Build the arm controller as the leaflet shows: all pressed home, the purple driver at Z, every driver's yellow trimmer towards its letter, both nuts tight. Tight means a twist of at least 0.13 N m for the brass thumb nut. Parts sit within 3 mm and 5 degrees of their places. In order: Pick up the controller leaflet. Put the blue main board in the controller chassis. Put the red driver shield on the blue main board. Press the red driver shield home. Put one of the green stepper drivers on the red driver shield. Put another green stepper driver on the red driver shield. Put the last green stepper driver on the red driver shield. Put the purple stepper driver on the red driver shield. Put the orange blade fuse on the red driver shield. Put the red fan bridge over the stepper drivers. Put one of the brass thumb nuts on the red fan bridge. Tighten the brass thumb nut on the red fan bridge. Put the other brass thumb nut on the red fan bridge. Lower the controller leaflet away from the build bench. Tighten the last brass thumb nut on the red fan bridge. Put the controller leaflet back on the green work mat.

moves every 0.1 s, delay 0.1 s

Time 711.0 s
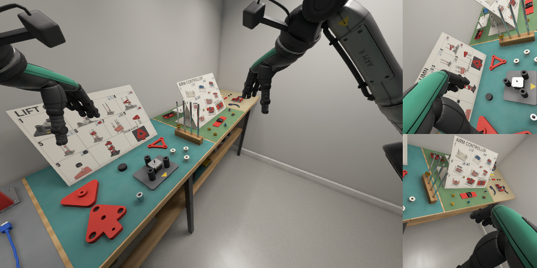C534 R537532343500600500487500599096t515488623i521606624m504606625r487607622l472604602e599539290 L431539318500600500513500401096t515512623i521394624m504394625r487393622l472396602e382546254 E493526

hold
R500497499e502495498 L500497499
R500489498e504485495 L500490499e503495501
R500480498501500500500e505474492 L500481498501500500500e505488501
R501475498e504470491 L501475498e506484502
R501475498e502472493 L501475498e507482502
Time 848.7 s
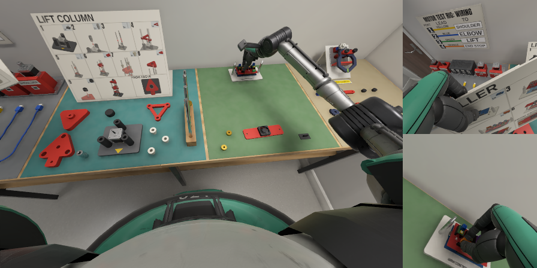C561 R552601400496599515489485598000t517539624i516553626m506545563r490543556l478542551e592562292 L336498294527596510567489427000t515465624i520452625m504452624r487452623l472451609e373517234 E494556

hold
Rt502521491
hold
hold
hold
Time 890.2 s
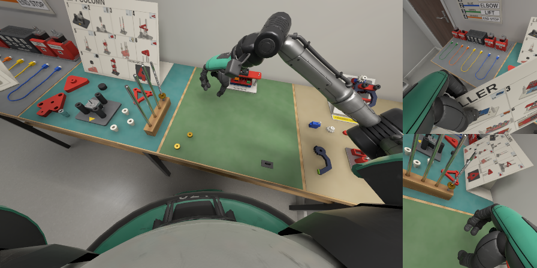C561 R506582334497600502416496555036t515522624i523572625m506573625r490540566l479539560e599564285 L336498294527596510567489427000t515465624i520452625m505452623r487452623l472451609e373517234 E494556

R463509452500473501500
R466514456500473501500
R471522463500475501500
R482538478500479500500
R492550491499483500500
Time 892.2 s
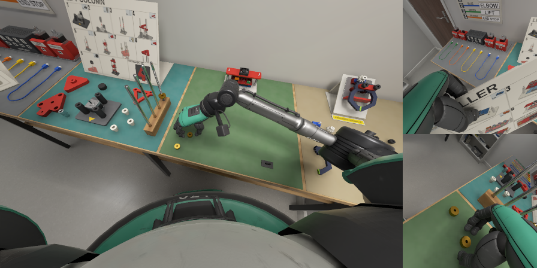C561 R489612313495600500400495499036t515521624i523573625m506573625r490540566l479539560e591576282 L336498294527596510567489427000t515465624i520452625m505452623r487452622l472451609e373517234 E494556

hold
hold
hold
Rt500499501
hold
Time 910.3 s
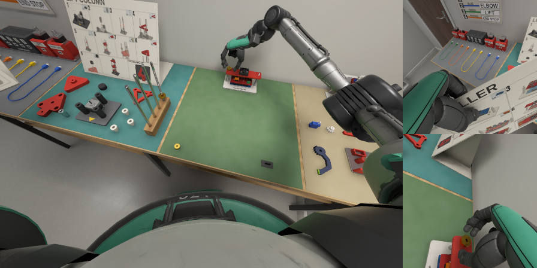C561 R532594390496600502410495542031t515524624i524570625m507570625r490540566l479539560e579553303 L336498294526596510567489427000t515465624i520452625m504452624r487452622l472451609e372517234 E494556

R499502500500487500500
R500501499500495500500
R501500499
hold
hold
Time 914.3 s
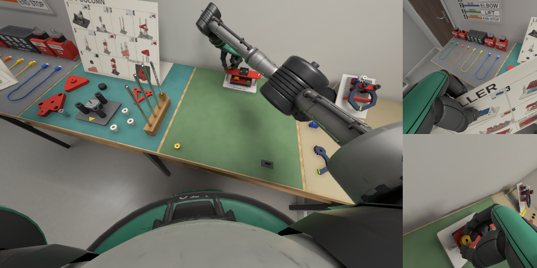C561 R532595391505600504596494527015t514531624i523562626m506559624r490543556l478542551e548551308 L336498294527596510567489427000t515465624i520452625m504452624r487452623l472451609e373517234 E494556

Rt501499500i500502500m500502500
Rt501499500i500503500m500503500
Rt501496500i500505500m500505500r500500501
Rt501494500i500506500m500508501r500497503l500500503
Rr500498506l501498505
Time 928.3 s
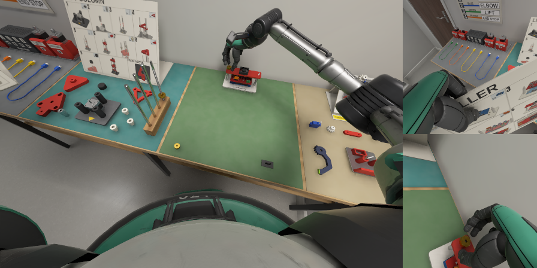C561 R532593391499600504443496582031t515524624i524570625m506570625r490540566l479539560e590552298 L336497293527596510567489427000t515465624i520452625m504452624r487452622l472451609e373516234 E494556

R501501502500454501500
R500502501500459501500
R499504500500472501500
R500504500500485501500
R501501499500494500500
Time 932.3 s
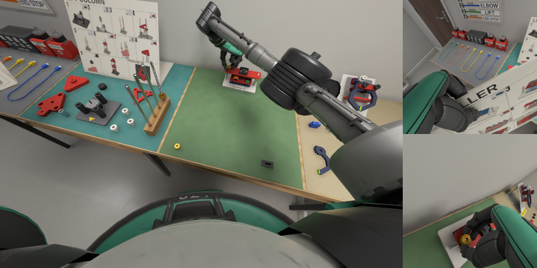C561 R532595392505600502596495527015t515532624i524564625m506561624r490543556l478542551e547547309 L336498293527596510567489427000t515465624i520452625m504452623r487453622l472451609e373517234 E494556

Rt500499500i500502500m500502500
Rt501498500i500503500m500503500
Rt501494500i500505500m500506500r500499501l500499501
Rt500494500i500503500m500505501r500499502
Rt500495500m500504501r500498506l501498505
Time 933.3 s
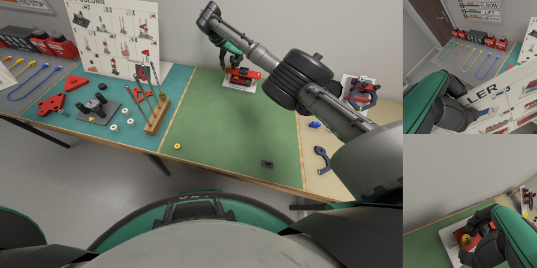C561 R532594392505600502592495539030t515524624i524569625m506569625r490541562l479539557e556550309 L336498294527596510567489427000t515465624i520452625m504452623r487452622l472451609e373517234 E494556

R502496499500454500500r500500502 Li499515493m501504498r501504498
R501497498499449500500r500500502l500500501
R501499499499448501500l500500501e553502484
R501500499500449501500r500500501 Li498512494m500505497r501502499
R501500499500449501500
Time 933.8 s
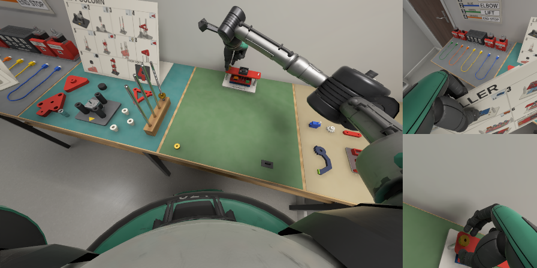C561 R532593392502600504529495596031t515524624i524569625m506570625r490541565l478539559e584552301 L336498293527596510567489427000t516465624i522453625m504452624r487453621l472451609e373517234 E494556

R501499500500449501500
R502499501500451502500e518492492 Lt502479492i498516493m501503498r500501499
R502499501500453502500 Lt501480492i499518492
R502498502501455502500
R501499502501455501500 Li497514494m501505498r500499500
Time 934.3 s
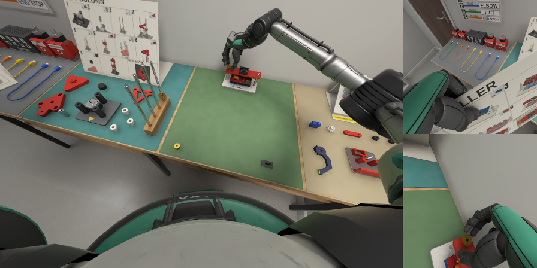C561 R532593391498600503442496581031t515524624i524569625m506570625r490541566l478539559e590550299 L336498293526596510567489427000t516465624i521452625m504452624r488453621l472451609e373517234 E494556

R501501502500455501500
R500503501500461501500
R499504500500473501500 Lt501477491i496508496m500506496
R500503500500485500500 Li496506497l501502499
R500501500500493500500 Li496508496m500505496
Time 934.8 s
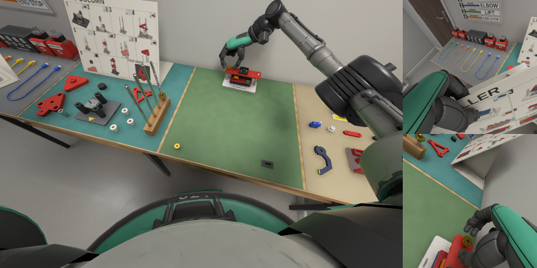C561 R532594391495600501404495528031t515524624i524569625m506570625r490541566l478539559e575547306 L336498293526596510567489427000t516465624i523453625m504452624r488451621l472451609e373516234 E494556

Lt501479492i497514494m501505497l500501500
Lt501481492i497517492r500502499
Lt501480493i498520491m501506497
Rt500503500i500497500m500496500
R501500501t500509500i500491500m500491500 Lt501478492i497516492m500507496
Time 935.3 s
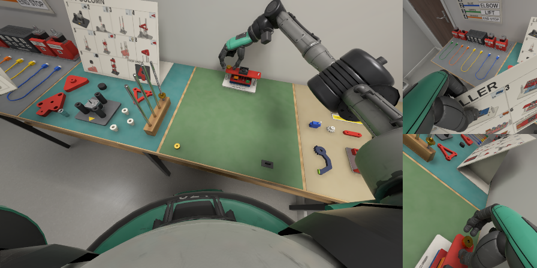C561 R532595392495600501403495525031t515524624i524569625m506570625r490541566l478539559e573547307 L336498293526596510567489427000t515465624i521453625m505452623r488452621l473452609e373517234 E494556

Rt500502500i500500501m499500500
R501499500t500507498i500498499m500498499r500500499l501501499 Lt502476491i498513494m501505498
R501499500500504500500t500502500i500497500m500496500r500500501l501501500
R501500500500514500500i500495500m500496501
R501500500500524500500t500496501m500501501l500500501 Li498516493m500507496
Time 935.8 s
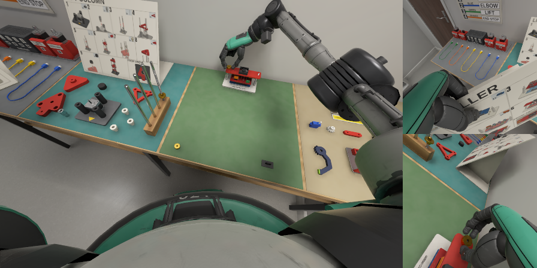C561 R532595392495600501405495530018t515530624i524563625m506563625r490541566l479539559e577548305 L336498293527596510567489427000t515465625i521452625m505452624r488453621l473452609e373516234 E494556

R501500499500534500500t500501500i500499500m500499500e538507482
R501500499501541500500t501508498i499497499m500496498r500500498l500500499
R500500498501543500500t501514496i499494498m500493497r500500497l500500497
R500500498500542501500t501514496i498493497m500493497r500500497l501500497
R499500499500543501500t501512496i499492497r500500497l501500497
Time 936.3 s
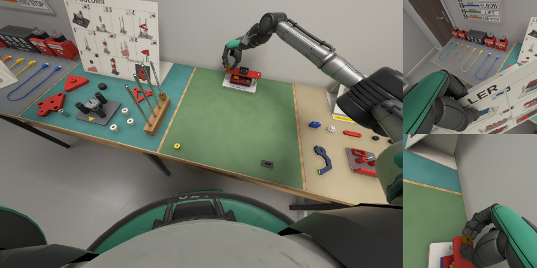C561 R532595392498600504445495583015t515533623i524562625m506563625r490541564l479539558e592550298 L336498293527596510567489427000t515465625i521453625m504453624r488453621l473452609e373517234 E494556

R499500500500544500500r500500497
R499499500500544500500r500500497l500500498
R500499500500545500500i498493498r500500497l500500498
R500500500500545500500e469500515
R500499501499545499500t502511497r500501497l500501498
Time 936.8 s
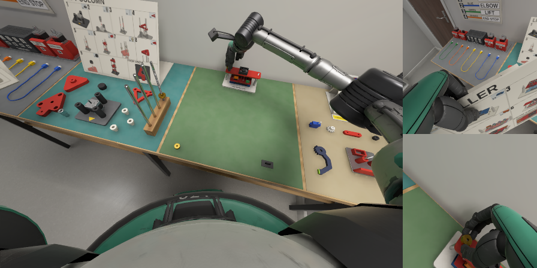C561 R532595392500600505523495597014t515533623i524562625m506562625r490540560l479539554e582551302 L336498293526596510567489427000t515465625i521453625m504453624r488453621l473452609e373517234 E494556

R500499501499545499500
R500499500499545499500
R500499500499544500500t503513496i499494498r500501498l500501499
R501499500500541500500
R501499499500531499500
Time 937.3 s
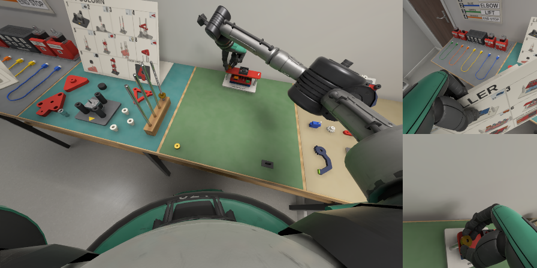C561 R532595392503600503587496549014t515532624i524561625m506561625r490542557l478541552e556548309 L336498293526596510567489427000t515465625i521453625m504453624r488453621l473452609e373516234 E494556

R501500499499519499500r499501499l500501499
hold
R501499499
R501499499500501500500
hold
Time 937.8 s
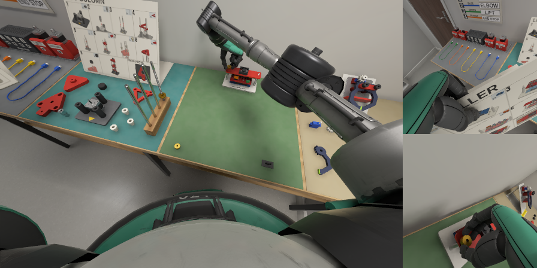C561 R532595392505600502596495527014t516532624i524561625m506561625r490543556l478542551e547545309 L336498293527596510567489427000t515465625i521453625m504453624r488453621l473452609e373516234 E494556

hold
Rt501509498i499496499m500497499
Rt500502500i500499500m500499500
Rt500499500i500501500m500501500
Rt500499500i500501500m500501500
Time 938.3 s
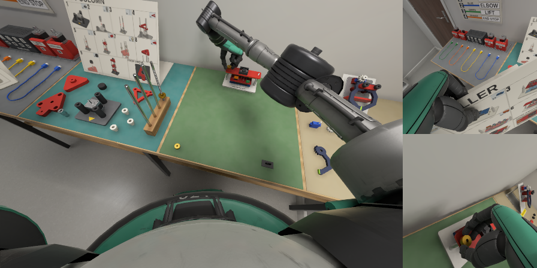C561 R532595392505600502596495527016t516531624i524562625m506561625r490543556l478542551e547545309 L336498293527596510567489427000t515465625i521453625m504453624r488453621l473452609e373516234 E494556

Rt500498500i500502500m500502500
Rt500498500i500503500m500503500 Lm501506496r501500500
Rt500494500i500506500m500506500r500499502l500499501
Rt500495500m500506500r500498506l501497503
Rr500499504l501498506 Lm500508496
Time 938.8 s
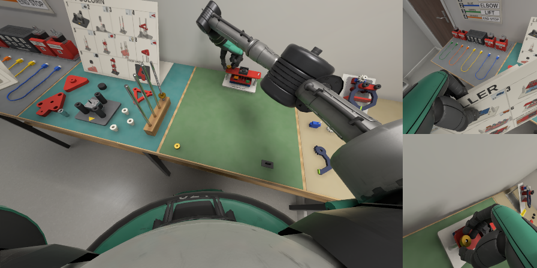C561 R532595392505600502596495527026t516526624i524567625m506567625r490542557l478541551e547545309 L336498293527596510567489427000t515465625i521453625m505453624r488452621l473452609e373517234 E494556

Rr500500503l501498505
R500499500500496500500r500499505 Lm499509495r499500500
R500498501500486500500l500500502 Lm498510494
R501496500500474500500i499501500e543509499 Lr500501499
R502496499500461500500r500500502l501500502e558509495
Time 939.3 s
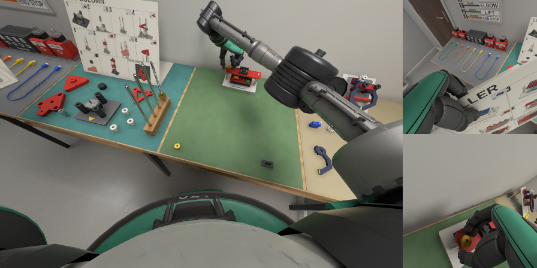C561 R532594392505600502591495540031t515524624i524569625m506570625r490540565l478539558e557548309 L336498293527596510567489427000t515465625i521453625m506453624r488452621l473452609e373516234 E494556

R502497498499452500500l501500502e562507489 Lt503476490m499508495
R501499497499449500500
R501498499500449501500
R501499499500449501500 Lm499507496
R501499499500449501500e535496485
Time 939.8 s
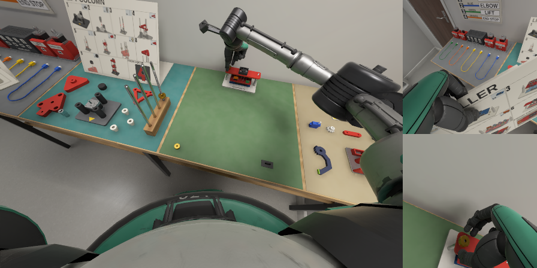C561 R532593392502600505526495597031t515524624i523570625m506570625r490540566l479539560e585551301 L336498294527596510567489427000t515465624i521453625m505453624r488453620l473452609e373517234 E494556

R501499500500450501500 Lm500505497
R502498501500451502500e515493494 Lm502501499
R502498501500454502500
R502498502500456502500 Lm501504498
R500500502500457501500 Lm501506497
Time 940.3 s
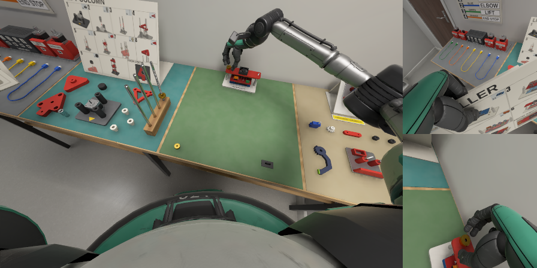C561 R532593392498600504440496580031t515524624i523570625m506570625r490540566l479539560e590548299 L336498293527596510567489427000t515465624i521453625m504452624r488452620l473452609e373517234 E494556

R500502502500456501500
R500503500500461501500
R499504499500474501500 Lm500507496
R500503499500486500500
hold
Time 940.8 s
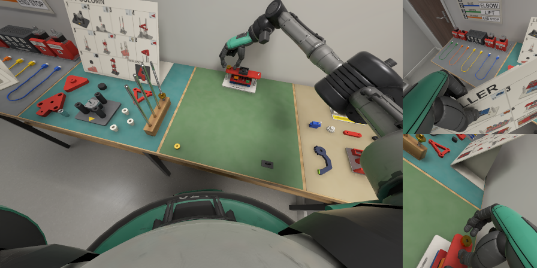C561 R532595392495600501404495528031t515524624i523570625m506570625r490540566l479539560e574546307 L336498293526596510567489427000t515465624i521453625m504453624r488452620l473452609e373517234 E494556

R501500500 Lm501505497
R501500500501500500500
hold
R500500500500500500500
hold
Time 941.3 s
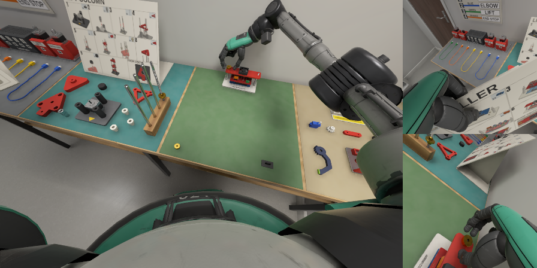C561 R532595392495600502403495525031t515524624i523570625m506570625r490540566l479539560e573546307 L336498293527596510567489427000t515465624i521453625m504452624r488452620l473452609e373517234 E494556

hold
Rt500505500i500495500m500496500
R500500501t500510500i500490500m500490500
Rt500503500i500499500m500499500
R500500500500502500500t500508498i500497499m500497499r500501498l500500498
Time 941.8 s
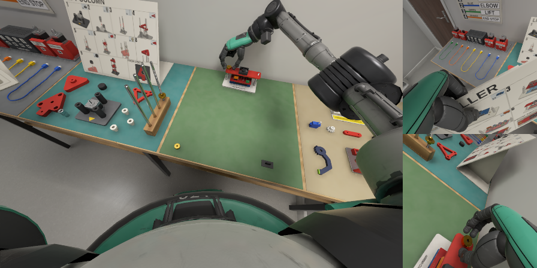C561 R532595392495600501403495525019t516530624i523564625m506563625r490540566l479539560e572546307 L336498293527596510567489427000t515465624i521453625m504452624r488452620l473452609e373517234 E494556

R501500500500510500500t501513496i500495498m500495498r500500497
R501500500500521500500t501515495i499492498m500492497r500500497l501500497
R500499500500532500500m500494498r500500497e538507483
R500499499500539500500t501513496r500500497l501501497
R499500498500542501500m499496499r500500497
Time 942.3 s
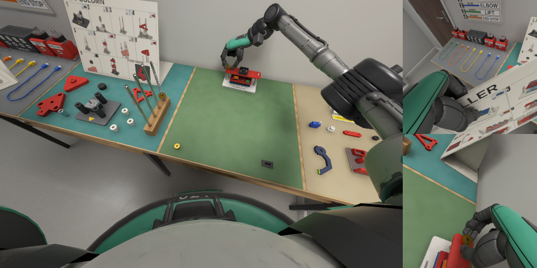C561 R532595393497600503419496558015t515533623i523563625m507562624r490540562l479539556e587549301 L336498293527596510567489427000t515465624i521453625m504452624r488452620l473452609e372517234 E494556

R498500499501542501500r500500497l500500498e515504490
R498500500500543501500t503512496r500501497l500500498
R499500500500544500500
R499500500500544500500t503513496m500494498r500501498l500501498
R499499501500545500500
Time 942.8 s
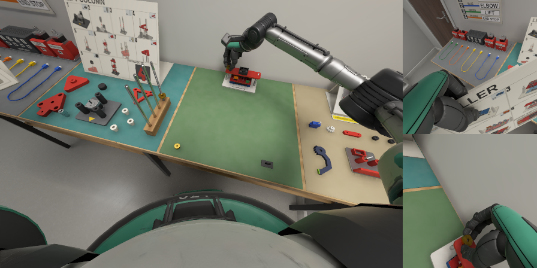C561 R532595392499600505485495599014t515533623i523562625m506562625r490541558l479540553e589551299 L336498294526596510567489427000t515465624i521453625m504452624r488452620l473452609e373517234 E494556

R500499501500545500500
R500500501499545499500t503513496i499494498m500495498r500501499l500501499
R500500501499545499500
R500500501499545499500e452492516
R500500501499545499500t503514496r499501499
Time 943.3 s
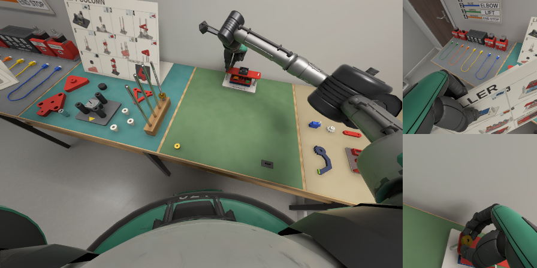C561 R532595393502600505563495578014t515532623i523562624m506561624r490542557l478542551e569551307 L336498293526596510567489427000t515465624i521452625m504452624r488452620l473452609e373517234 E494556

R500499501499543499500 Lt502476491m501506496r500500501
R500499500499534500500
R501500499499522500500
R501500499499512499500 Lm500507496r500502499
hold
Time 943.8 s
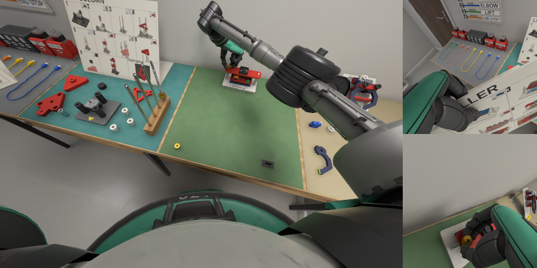C561 R532595393505600502596495529014t514532624i523561624m506562625r490543556l478542551e546545309 L336497293527596510567489427000t515465625i521453625m505452624r488452621l473452609e373516234 E494556

hold
Lm501506497
Rt503511497i500496499m500496498
Rt501504499i500499500m500498499
Rt500499500i500501500m500501500
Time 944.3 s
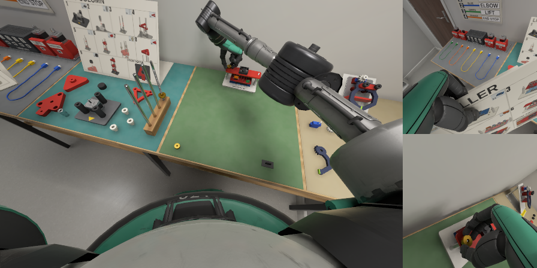C561 R532595393505600501596494527015t515532624i524562625m506562624r490543556l478542551e545544309 L336497293527596510567489427000t515465625i521453625m504453624r488452621l473452609e373516234 E494556

R501500499m500501500
Rt500499500i500502500m500502500
Rt500498500i500502500m500503500
Rt500495500i500505500m500506500r500500501l500500501
Rt500494500r500500503l500499504
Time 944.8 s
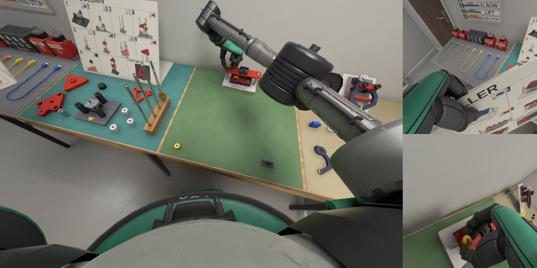C561 R532595392505600501596494527021t515529624i524565625m506565625r490543556l478542551e545544309 L336497293527596510567489427000t515465625i521453625m504453624r488452621l473452609e373516234 E494556

Ri500504500r500499503l500499503
Ri500502501m500502501r500498506l501498505
R500499500500498500500l500500503
R500497500500489500500r500500504l500500502
R501496500500478501500r500500502l501500502e542509500
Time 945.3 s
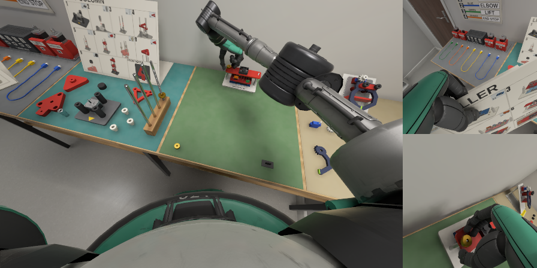C561 R532595392505600501595494530031t515524624i524569626m506570625r490540563l478540557e549546309 L336497293527596510567489427000t515465625i521453625m504453624r488452621l473452609e373516234 E494556

R502495499500465501500i500501500r500500502l501500501e558509496
R502496498500454501500l501500501e563508491
R501497498500450500500r500500502l500500501e560506486
R501499499500449500500
R500500499500448501500l500499501
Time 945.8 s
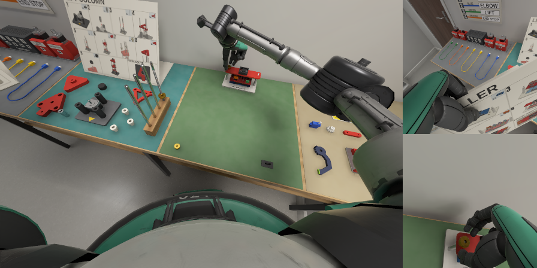C561 R532593392503600504549495587032t515524624i524570626m506570625r490541566l478540559e579550304 L336498293527596510567489427000t515465625i521453625m504453624r488452621l473452609e372517234 E494556

R501500500500448501500e538497484
R502499500500450501500
R502498500500451502500
R502498501500453502500e507495497
R502498502501456501500
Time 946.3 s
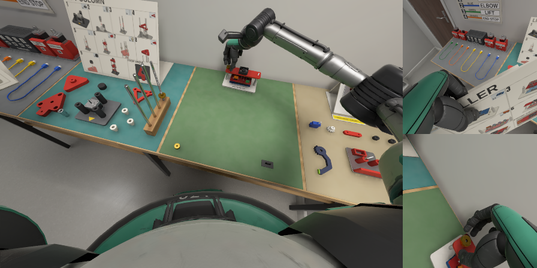C561 R532593392499600504458496591032t515524624i524570626m506570625r490540566l478539560e591548299 L336498293527596510567489427000t515465625i521453625m504453624r488452621l473452609e373516234 E494556

R501499502501457501500
R501502502500457501500
R501502502500459501500
R500503501500470501500
R499504499500482501500
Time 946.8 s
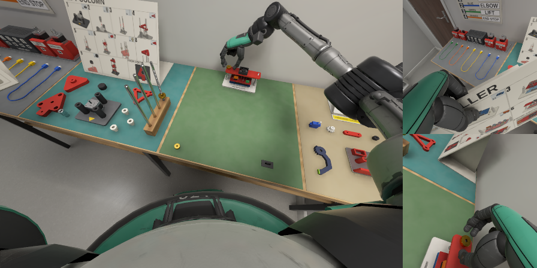C561 R532594393495600502407495536032t515524624i524570626m506570625r490540566l478539560e576546306 L336498293526596510567489427000t515465625i521453625m504453624r488452621l473452609e373517234 E494556

R500502499500492500500
hold
R501500500t500500501
hold
Rt500501501i500497500m500497500
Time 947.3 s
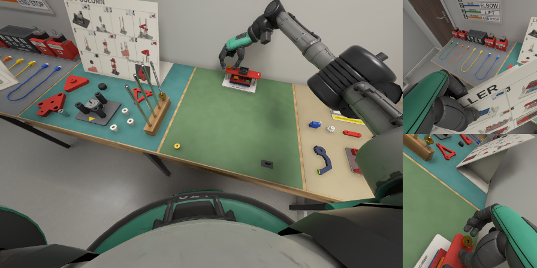C561 R532595392495600501403495525031t515524624i524570626m506570625r490540566l478539560e572545308 L336498293527596510567489427000t515465625i521453625m504453624r488452621l473452609e373517234 E494556

Rt500507500i500491500m500491500
R501500501t500506500i500489500m501492500 Li498514493r501502499
Rt500506500i500494500
Rt500505500m500496500
Rt500503499i500497499m500498499 Li497511495r500502499
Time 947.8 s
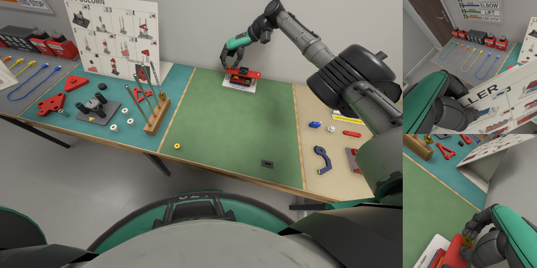C561 R532595393495600501403495525017t515530625i524561626m507562626r490540566l478539560e572545308 L336498293527596510567489427000t516465625i523453625m504452624r488452621l473452609e373517234 E494556

Rt500508497i499494498m499496498r500500498l501500499
Rt501514495i499491497m499493496r500500497l501500497 Li496510496
R500500500t501516495i498491497 Li494508496
Ri498491497m500493497r500500497l501500497
R500500500500501500500r500500497 Li495513494r500503499
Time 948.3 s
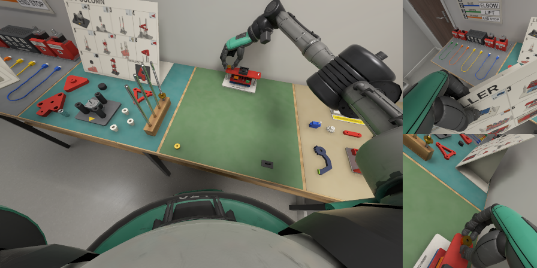C561 R532595393495600501403495525014t515532624i524560625m506560625r490540564l479539557e572545308 L336498293527596510567489427000t516464624i523451625m504452624r488453621l473452609e373517234 E494556

R500500500500510500500m500494498r500500497l501501498 Lt502478491i497517492
R501499500500520500500r500500497l500500498
R501500500500531500500e540507483 Li495515493
R500500499501540500500r500501497l500500498
R500500499501543500500 Li498517492r501503499
